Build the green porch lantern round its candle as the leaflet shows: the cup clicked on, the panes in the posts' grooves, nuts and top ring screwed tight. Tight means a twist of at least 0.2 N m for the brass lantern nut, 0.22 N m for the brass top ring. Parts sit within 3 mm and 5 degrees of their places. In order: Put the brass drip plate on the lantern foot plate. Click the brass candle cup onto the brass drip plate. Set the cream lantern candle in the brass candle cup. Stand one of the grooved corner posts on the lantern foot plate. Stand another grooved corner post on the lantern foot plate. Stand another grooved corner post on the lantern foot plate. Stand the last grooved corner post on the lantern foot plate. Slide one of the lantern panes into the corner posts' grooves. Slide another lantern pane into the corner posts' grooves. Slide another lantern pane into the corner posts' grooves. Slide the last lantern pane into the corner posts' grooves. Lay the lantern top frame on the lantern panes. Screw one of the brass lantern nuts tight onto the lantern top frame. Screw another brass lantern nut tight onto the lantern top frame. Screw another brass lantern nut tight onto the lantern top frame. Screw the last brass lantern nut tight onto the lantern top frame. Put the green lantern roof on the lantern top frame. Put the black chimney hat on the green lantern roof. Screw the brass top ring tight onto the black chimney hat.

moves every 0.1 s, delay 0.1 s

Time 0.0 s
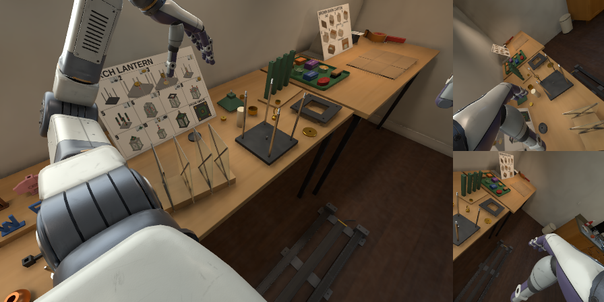C545 R566526304500600500576500565096t515488623i521606624m504606625r487607622l472604602e598505227 L478549371500600500424500435096t515512623i521394624m504394625r487393622l472396602e412566340 E549545

hold
R500498500 L500498500
R500494500e500494500 L500494500e500494500
R500488500e500487500 L500488500e500488500
R500482500e500481500 L500481500e500482500
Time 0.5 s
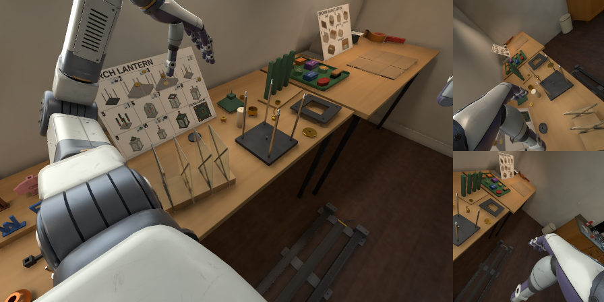C545 R566526304500600500576500565096t515488623i521606624m504606625r487607622l472604602e598505227 L478549371500600500424500435096t515512623i521394624m504394625r487393622l472396602e412565340 E549545

R500477499e499478500 L500476500e500477500
R500473500e498477500 L500473500e500474501
R500475500e499478500 L500476500e500476500
R500478500e500479500 L500479500e500478500
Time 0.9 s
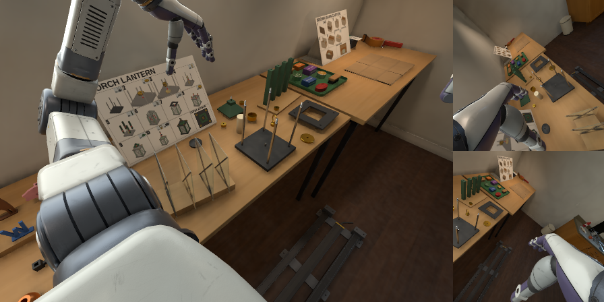C545 R566524304500600500576500565096t515488623i521606624m504606625r487607622l472604602e598505227 L478547371500600500424500435096t515512623i521394624m504394625r487393622l472396602e412565340 E549545

R500479500e500479500 L500479500e500479500
R500480500e500479500 L500480500e500480500
R500480500e500479500 L500479500e500480500
R500479500e500479500 L500479500e500479500
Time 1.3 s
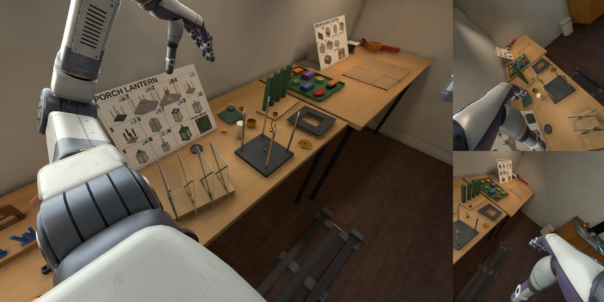C545 R566524304500600500576500565096t515488623i521606624m504606625r487607622l472604602e598504227 L478548371500600500424500435096t515512623i521394624m504394625r487393622l472396602e412564340 E549545

R500480500e500480500 L500480500e500480500
R500480500e500480500 L500480500e500480500
R500480500e500479500 L500480500e500480500
R500480500e500479500 L500480500e500480500
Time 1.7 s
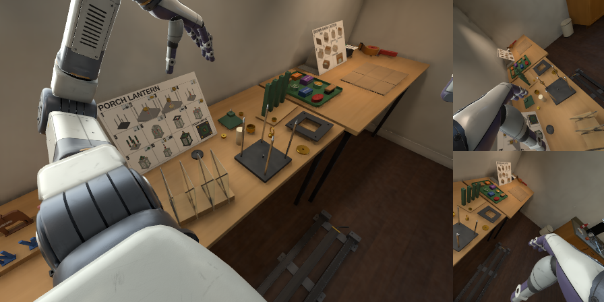C545 R566524304500600500576500565096t515488623i521606624m504606625r487607622l472604602e598504227 L478547371500600500424500435096t515512623i521394624m504394625r487393622l472396602e412564340 E549545

R500479500e500479500 L500480500e500480500
R500479500e500480500 L500480500e500480500
R500480500e500480500 L500480500e500480500
R500482500e501481500 L500481500e500481499
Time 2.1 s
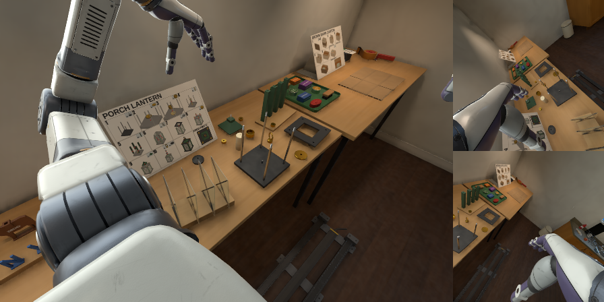C545 R566524304500600500576500565096t515488623i521606624m504606625r487607622l472604602e598505227 L478548371500600500424500435096t515512623i521394624m504394625r487393622l472396602e412565340 E549545

R500486500e503482500 L500485500e500485499
R500492500e502489500 L500493500
L500498500
hold
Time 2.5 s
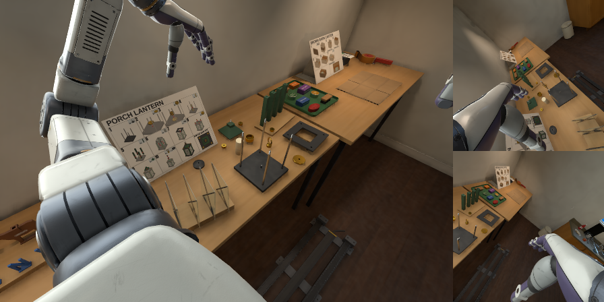C545 R566526304500600500576500565096t515488623i521606624m504606625r487607622l472604602e598505227 L478550371500600500424500435096t515512623i521394624m504394625r487393622l472396602e412566340 E549545

hold
hold
hold
B501500501
R500500500 B504500506
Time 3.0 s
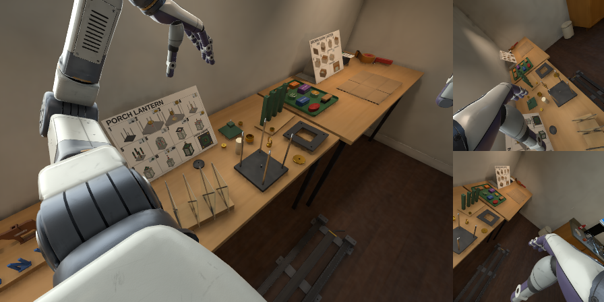C545 R566526304500600500576500565096t515488623i521606624m504606625r487607622l472604602e598505227 L478549371500600500424500435096t515512623i521394624m504394625r487393622l472396602e412566340 E549545

B508500512
B512500519
B517500525
B521499531
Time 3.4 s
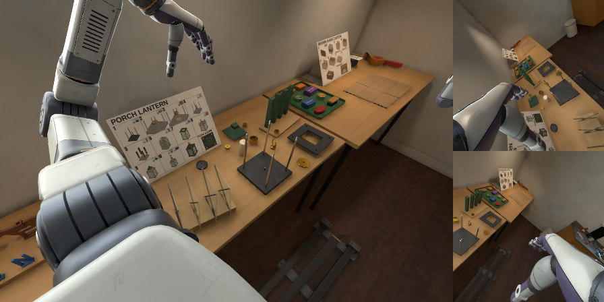C545 R566526304500600500576500565096t515488623i521606624m504606625r487607622l472604602e598505225 L478549371500600500424500435096t515512623i521394624m504394625r487393622l472396602e413566340 E549545

B526498537
B530498542
B535497547
B539494553
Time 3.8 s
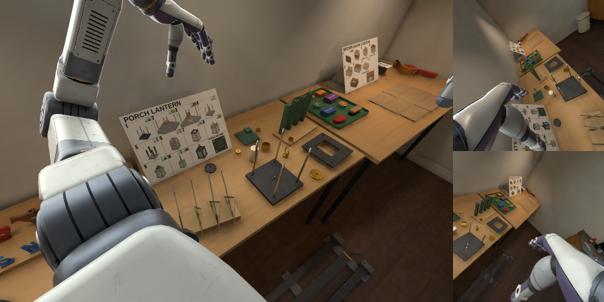C545 R566526304500600500576500565096t515488623i521606624m504606625r487607622l472604602e597505224 L478549371500600500424500435096t515512623i521394624m504394625r487393622l472396602e413566341 E549545

B544491558
B549489562
B553486566
B556482571
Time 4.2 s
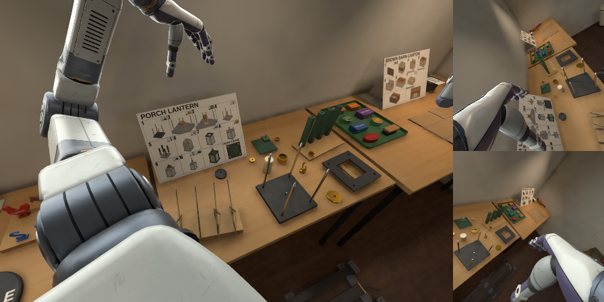C545 R566526304500600500576500565096t515488623i521606624m504606625r487607622l472604602e596505223 L478549371500600500424500435096t515512623i521394624m504394625r487393622l472396602e413566341 E549545

B558478574
B559474575
B561469578
B561464579
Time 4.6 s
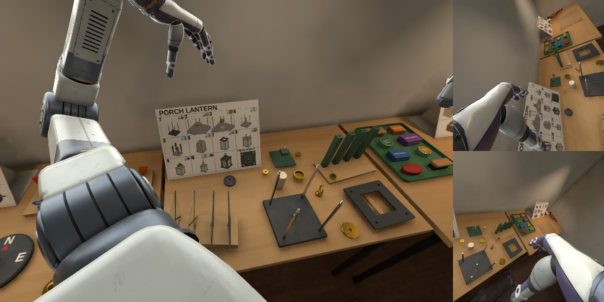C545 R566526304500600500576500565096t515488623i521606624m504606625r487607622l472604602e595505223 L478549371500600500424500435096t515512623i521394624m504394625r487393622l472396602e412566341 E549545

B561459581
B560455582
B556452582
B552448582
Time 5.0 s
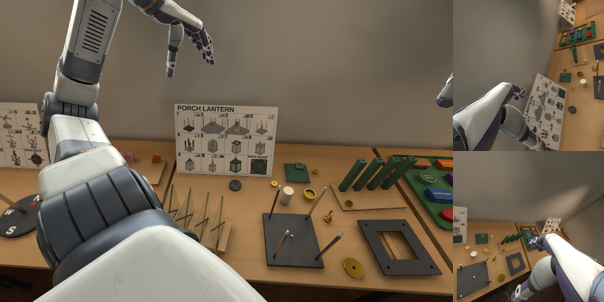C545 R566526304500600500576500565096t515488623i521606624m504606625r487607622l472604602e594505224 L478549371500600500424500435096t515512623i521394624m504394625r487393622l472396602e411566342 E549545

B549445582
B545445580
B540444578
B535443577
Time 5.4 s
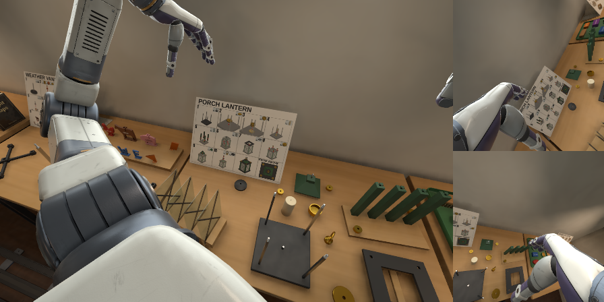C545 R566526304500600500576500565096t515488623i521606624m504606625r487607622l472604602e598505227 L478549371500600500424500435096t515512623i521394624m504394625r487393622l472396602e412566340 E549545

B529445573
B525447571
B520450567
B515453563
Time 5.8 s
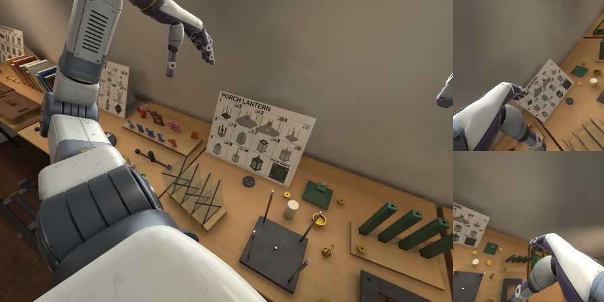C545 R566526304500600500576500565096t515488623i521606624m504606625r487607622l472604602e596505226 L478549371500600500424500435096t515512623i521394624m504394625r487393622l472396602e412566344 E549545

B513457559
B510461555
B506465549
B504469544
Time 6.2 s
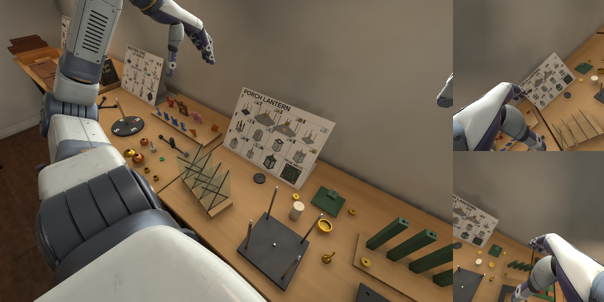C545 R566526304500600500576500565096t515488623i521606624m504606625r487607622l472604602e598505227 L478549371500600500424500435096t515512623i521394624m504394625r487393622l472396602e412566340 E549545

B503474538
B502479532
B501483526
B500487520
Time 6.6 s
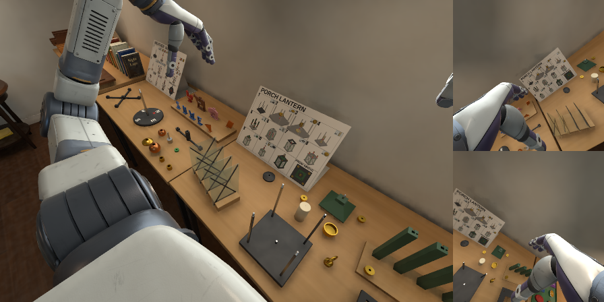C545 R566526304500600500576500565096t515488623i521606624m504606625r487607622l472604602e598505227 L478549371500600500424500435096t515512623i521394624m504394625r487393622l472396602e413566342 E549545

B500491514
B500495507
hold
hold
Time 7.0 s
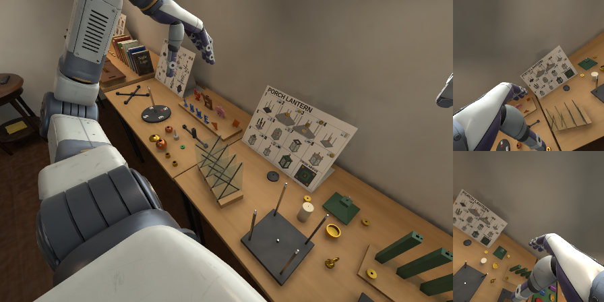C545 R566526304500600500576500565096t515488623i521606624m504606625r487607622l472604602e598505227 L478549371500600500424500435096t515512623i521394624m504394625r487393622l472396602e412566340 E549545

hold
hold
hold
hold
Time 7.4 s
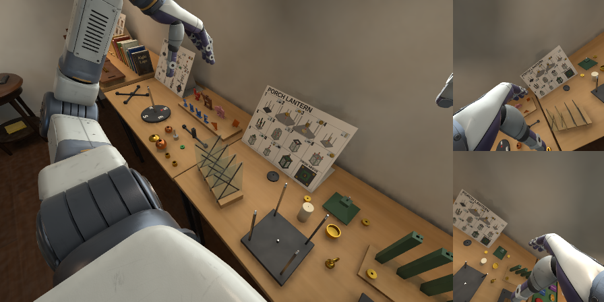C545 R566526304500600500576500565096t515488623i521606624m504606625r487607622l472604602e598505227 L478549371500600500424500435096t515512623i521394624m504394625r487393622l472396602e412566340 E549545

E491502
E468509
E435518
E405526
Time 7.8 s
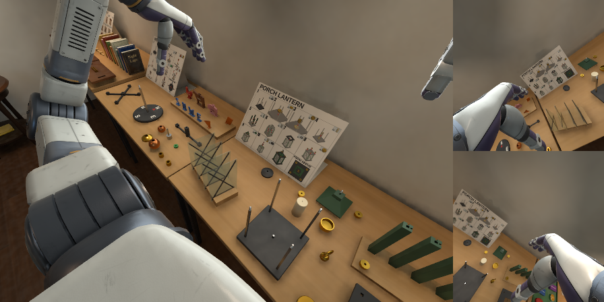C546 R561526308500600500571500571096t515488623i521606624m504606625r487607622l472604602e598504234 L468549370500600500429500430096t515512623i521394624m504394625r487393622l472396602e405565334 E545546

E390530
E396529
E422522
hold
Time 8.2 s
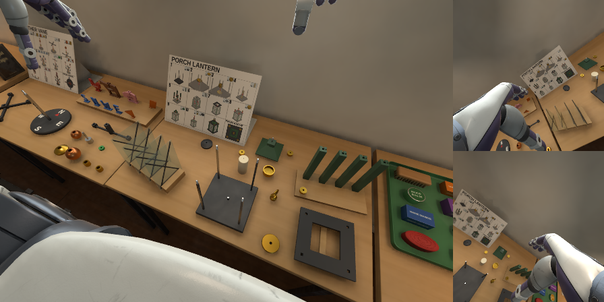C553 R522523329500600500534500594096t515488623i521606624m504606625r487607622l472604602e587502277 L412546345500600500466500406096t515512623i521394624m504394625r487393622l472396602e369563286 E520553

hold
hold
hold
hold
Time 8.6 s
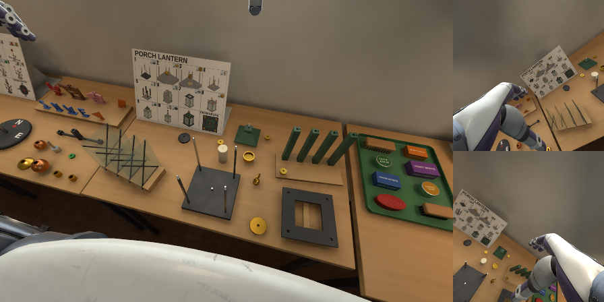C555 R511523331500600500524500597096t515488623i521606624m504606625r487607622l472604602e581501287 L400546335500600500476500403096t515512623i521394624m504394625r487393622l472396602e364562272 E514555

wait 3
Ri498500500m500488501r500494501l500499500
Ri496500500m500457488r500467498l502482507
Ri495500500m502441464r502438474l505451500
Rm502456454r502444453l507437474
Ri498500500m502480465r503469452l505456455
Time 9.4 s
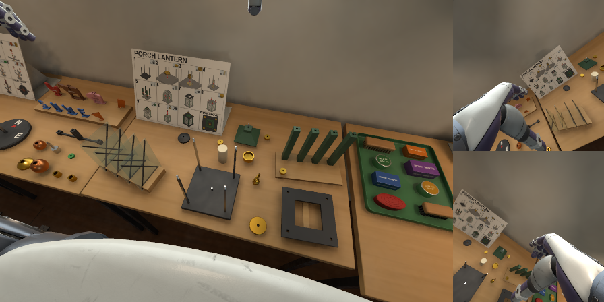C555 R511523331500600500524500597081t515488623i517606624m504563613r487570618l474583609e581501287 L400546335500600500476500403096t515512623i521394624m504394625r487393622l472396602e364562272 E514555

Rl503484459
Rm500498493l500500480
Rl501500496
R501509497500497500500t500510501i500490501m500500497r500501496l500500497e507500497
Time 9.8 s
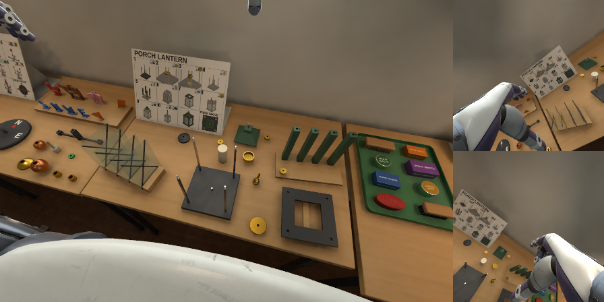C555 R511523331500600500524500597071t515488623i516605624m506544577r490540570l478539562e581501287 L400546335500600500476500403096t515512623i521394624m504394625r487393622l472396602e364562272 E514555

R503528492500490499500t500512501i500489501e519505495
R505545488500484498500t500513501i500487500e527515498
R506552486499482498500t500510497i499487490
R506555485499481498500t500511490i499491492l501500500
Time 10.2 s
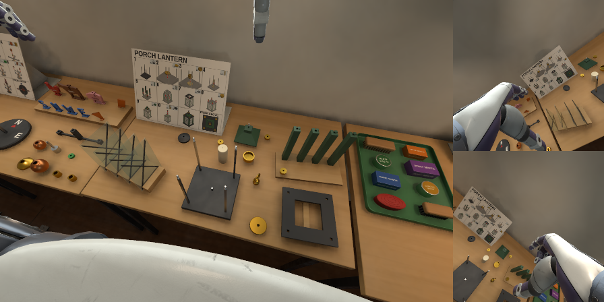C555 R512535327502600500509500600052t515501624i516591625m506544575r490540567l478539560e591507286 L400546335500600500476500403096t515512623i521394624m504394625r487393622l472396602e364562272 E514555

R506555485500480498500t500506492i500495492
R505554485500481498500i500498495
R505553484500481499500t499501498i500499500
R505553484500481499500t500506498i500496500m500500499r500500498l500500499
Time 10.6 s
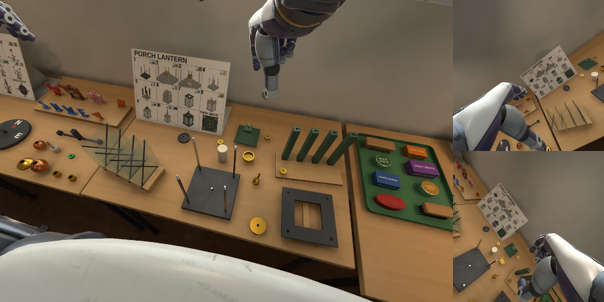C555 R514558321505600501481500598039t515509616i515582614m506544575r490540567l479539560e601521287 L400546335500600500476500403096t515512623i521394624m504394625r487393622l472396602e364562272 E514555

R506554485500481498500t500502499i500499500r500500499l500501500
R506554485500481498500t501504499i501496498m500500499r500500499l500500499
R505554485500481498500t500506500i501494498m500500497r500500497l500500497
R505553485501481498500t500507499i501493498l501500497
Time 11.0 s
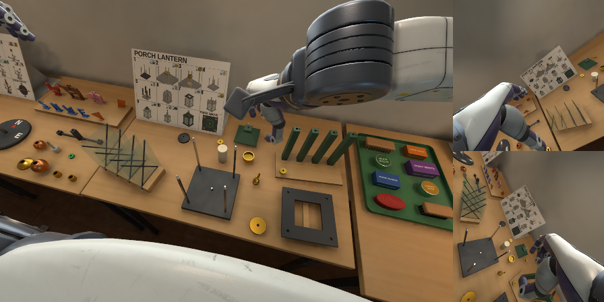C555 R517578315507600503458501591034t515512615i515580614m506544574r490540566l479539559e607532287 L400546335500600500476500403096t515512623i521394624m504394625r487393622l472396602e364562272 E514555

R505554484501481498500t499497498i499504500m500500501r500500501l500500501e517534491
R505554484501481499500t500494498i499507500r500500502l500500502e515533489
R506554484501481499500
R506555484501480499500r500500501l501500501
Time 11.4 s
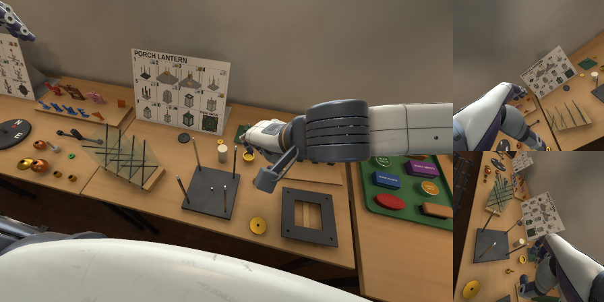C555 R519600309509599506435501576032t515514613i515580614m506544573r490540565l478539558e614547284 L400546335500600500476500403096t515512623i521394624m504394625r487393622l472396602e364563272 E514555

R506555484501481499500
R505554485502481499500
R506553485502481499500
R506554484502481499500
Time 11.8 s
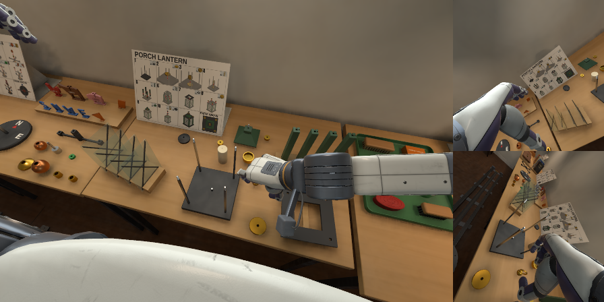C555 R521627302508599511414501552036t515511612i515582613m506544574r490540566l479539559e620564276 L400547335500600500476500403096t515512623i521394624m504394625r487393622l472396602e364563272 E514555

R506554484502481499500
R506554484502481499500
R506554485502481500500
R505551487501482500500
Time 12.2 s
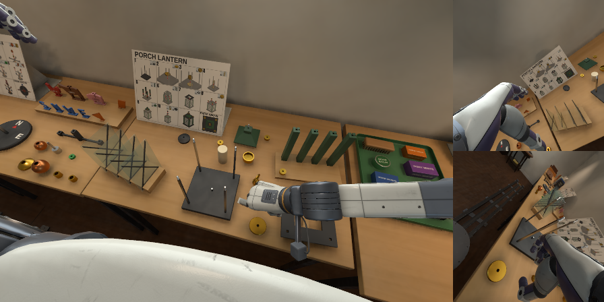C555 R523649296506599516404502526036t515511612i515582613m506544574r490540566l479539559e620572273 L400547335500600500476500403096t515512623i521394624m504394625r487393622l472396602e364563272 E514555

R504543490501486500500
R502531494501491500500
R501515497
R500503500500499500500
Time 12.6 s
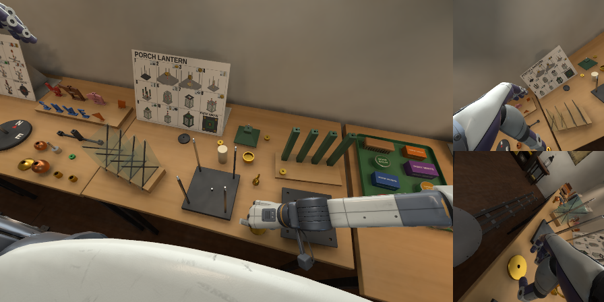C555 R525664292503598518400501509036t515511612i515582613m506544574r490540566l479539559e618576273 L400547335500600500476500403096t515512623i521394624m504394625r487393622l472396602e364563272 E514555

hold
hold
R500500500
R500502500
R501504500
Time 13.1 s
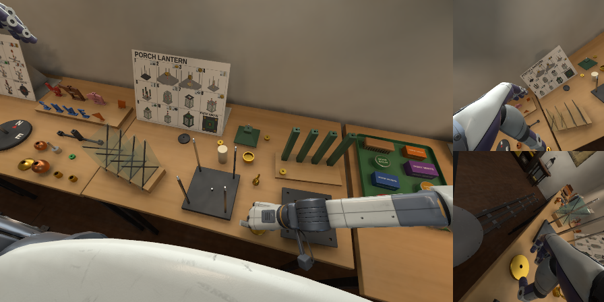C555 R525665292503598518400501508036t515511612i515582613m506544574r490540566l479539559e618576274 L400547335500600500476500403096t515512623i521394624m504394625r487393622l472396602e364563272 E514555

R501506500
R501506500
R501506500
R501506500
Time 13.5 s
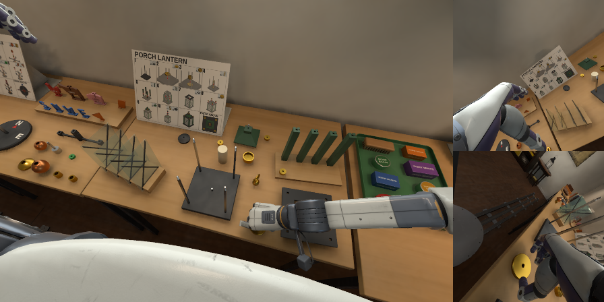C555 R525667292503598518400501508036t515511612i515582613m506544574r490540566l479539559e618577274 L400547335500600500476500403096t515512623i521394624m504394625r487393622l472396602e364563272 E514555

R501506500
R500506500
R500506500
R500506500
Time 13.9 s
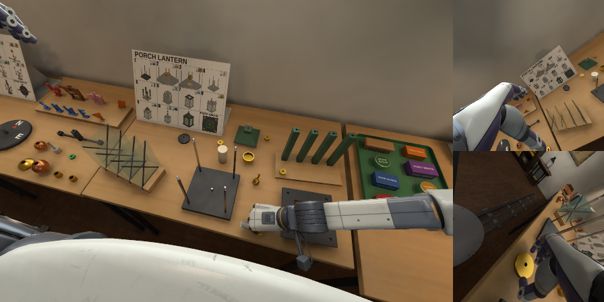C555 R525670292503598518400501508036t515511612i515582613m506544574r490540566l479539559e617578273 L400547335500600500476500403096t515512623i521394624m504394625r487393622l472396602e364563272 E514555

R500506500
R500506500
R500506501
R500505501
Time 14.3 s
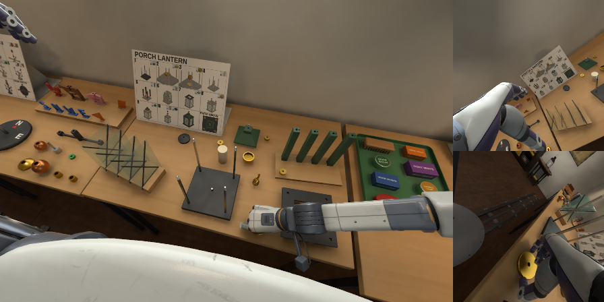C555 R525672292503598518400501508036t515511612i515582613m506544574r490540566l479539559e617580273 L400547335500600500476500403096t515512623i521394624m504394625r487393622l472396602e364563272 E514555

R500500500
hold
Ri500501501
hold
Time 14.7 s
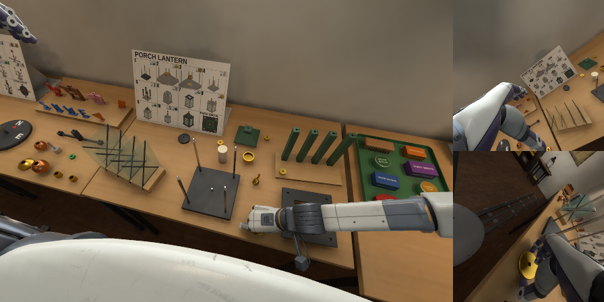C555 R525673292503598518400501508036t515511612i515582613m506544574r490540566l479539559e616581273 L400547335500600500476500403096t515512623i521394624m504394625r487393622l472396602e364563272 E514555

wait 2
Rt500501499i500499498
Rt501505494i501495494
hold
Rt500502498i500499500
Rt499502503i500496502m500500499r500500499l500500499
Rt498503503i500495501m500500498r500500498l500500498
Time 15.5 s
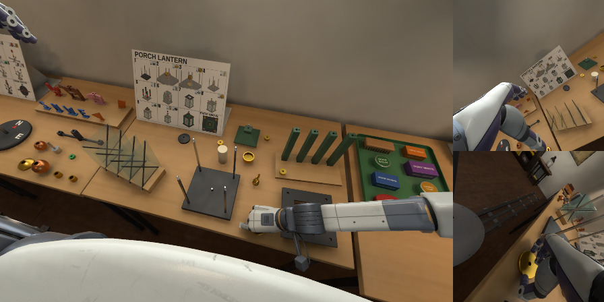C555 R525673292503598518400501509032t517515608i515580609m506544574r490540566l479539559e616581273 L400547335500600500476500403096t515512623i521394624m504394625r487393622l472396602e364563272 E514555

Rt500504499i501494497m500500497r500500497
hold
Rt500505498
Rm500500499r500501499l500501499
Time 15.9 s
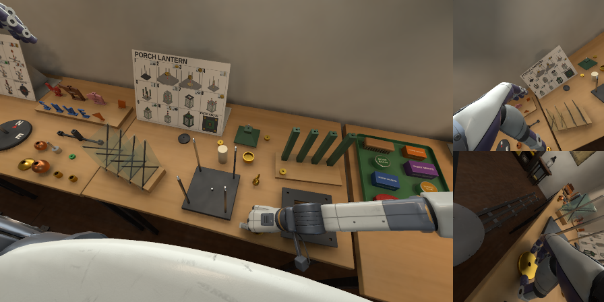C555 R525673292503598518400502509032t516514609i516579609m506544571r490540563l479539557e616581273 L400547335500600500476500403096t515512623i521394624m504394625r487393622l472396602e364563272 E514555

Rt500507499i501494498r500501499
R500498500
R500494500t500508498i501492497m500500498r500500499l501500499
R500486500
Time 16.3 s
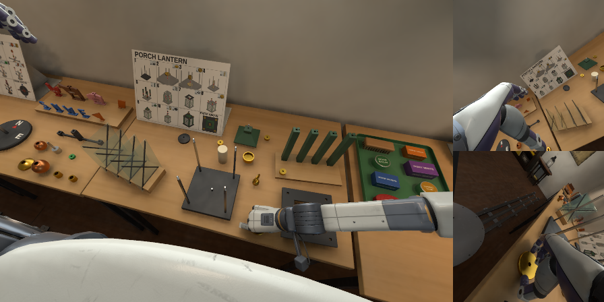C555 R525673292503598518400502509032t516514609i516579609m506544570r490541563l478540556e616580273 L400547335500600500476500403096t515512623i521394624m504394625r487393622l472396602e364563272 E514555

R500478500t500510498i501491497r500500498
R500480500
R500490500t501511497i502490497m500500499r500501498l500500499
hold
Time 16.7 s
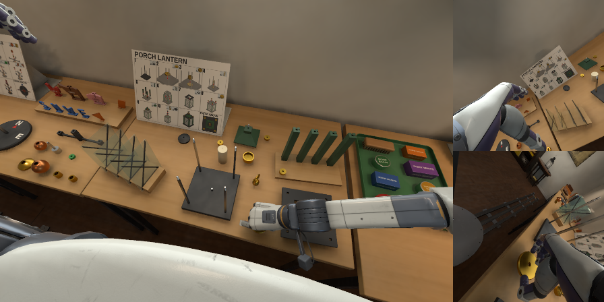C555 R525666292503598518400501509032t516514609i516579609m506544569r490541561l479540555e618576273 L400547335500600500476500403096t515512623i521394624m504394625r487393622l472396602e364563272 E514555

Rt501513497i502488497m500500498l500501499
hold
R499495501t500514497i501487496r500500499l500500499
R499480507t500515497m500501499r500500498l500500499
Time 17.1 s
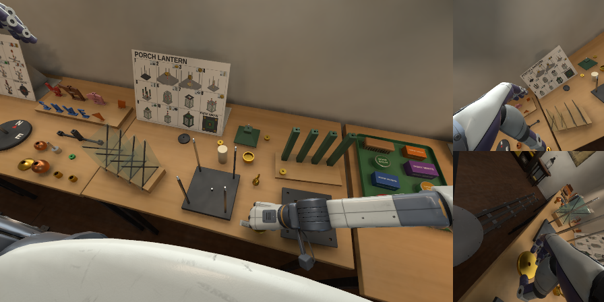C555 R525665292503598518400501509032t517514609i516579609m506544567r490542560l479541554e618575274 L400547335500600500476500403096t515512623i521394624m504394625r487393622l472396602e364563272 E514555

R499465515500499500500i502486495
R496461528500497500500t500516496i502485495m501500499r500501499l500501499
R490464537500496500500t500517496i502484495m501500499r500501499e472435540
R482470543499496500500e451427548
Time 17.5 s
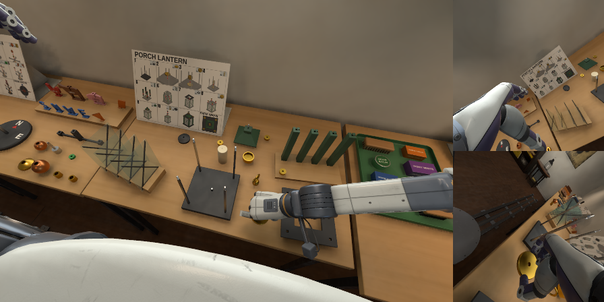C555 R524654298502598518400501507032t517514609i516579609m506545566r490542558l478541553e617563279 L400547335500600500476500403096t515512623i521394624m504394625r487393622l472396602e364563272 E514555

R475475542499496500500t500518495i503483494m500500499l501500499e435429545
R467478538500496500500e428439536
R461480531500495500500t500520495i503482494m500500499r499500499
R455483522499495500500t500520494i503481493l500500499
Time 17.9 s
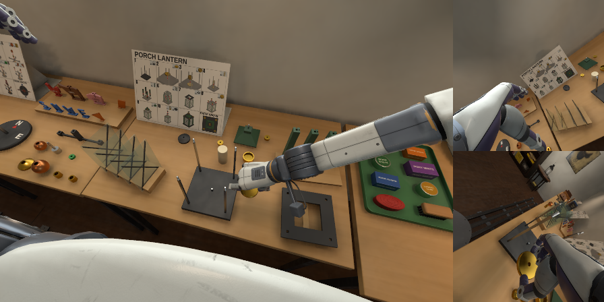C555 R513643317501598518400501500032t517515609i516579609m507544565r490542557l479541552e585531299 L400547335500600500476500403096t515512623i521394624m504394625r487393622l472396602e364563271 E514555

R451488515499496500500t501521494
R450496510500497500500i503480493m500501499r500501499
R455505505500497500500t501522493
R468517502
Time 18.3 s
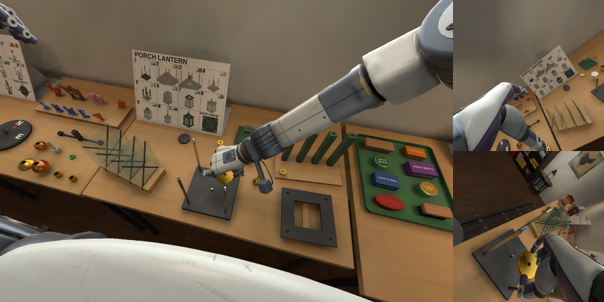C555 R495639323500599516400501495032t517515610i516579609m507545564r490542557l478541551e565525303 L400547335500600500476500403096t515512623i521394624m504394625r487393622l472396602e364563272 E514555

R483528501
R494540500501500501500
R500546500
R501541500
